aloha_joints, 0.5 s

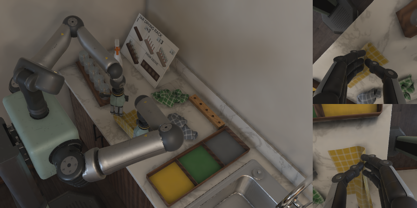R joints 113 26 -119 116 -65 12 -3, 454 -115 1018, -2 -1 -100, -100 0 2, 0, tips 0 -12 145, 23 0 145, 0 6 148, -23 0 146. L joints 114 27 -119 117 -65 12 42, 456 120 1024, 0 0 -100, 71 71 0, 0, tips 0 8 143, 23 -7 146, 0 -10 146, -23 -9 146. Torso joints 812. Base. Camera -61 -775 2320, 42 49 -76, 81 -59 8
[1.996, 0.472, -2.079, 2.043, -1.134, 0.202, 0.732, 0.00, 0.000, 0.008, 0.143, 0.023, -0.007, 0.146, 0.000, -0.010, 0.146, -0.023, -0.009, 0.146, 1.976, 0.450, -2.075, 2.024, -1.139, 0.208, -0.046, 0.00, 0.000, -0.012, 0.145, 0.023, 0.000, 0.145, 0.000, 0.006, 0.148, -0.023, 0.000, 0.146, 0.812, 0.000, 0.000, 0.000]

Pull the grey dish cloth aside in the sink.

[1.958, 0.472, -2.094, 2.085, -1.115, 0.140, 0.767, 0.00, 0.000, 0.006, 0.142, 0.023, -0.007, 0.146, 0.000, -0.007, 0.145, -0.023, -0.007, 0.145, 1.944, 0.451, -2.095, 2.063, -1.115, 0.153, -0.013, 0.00, 0.000, -0.005, 0.142, 0.023, 0.000, 0.145, 0.000, -0.002, 0.145, -0.023, -0.001, 0.145, 0.811, 0.000, 0.000, 0.000]
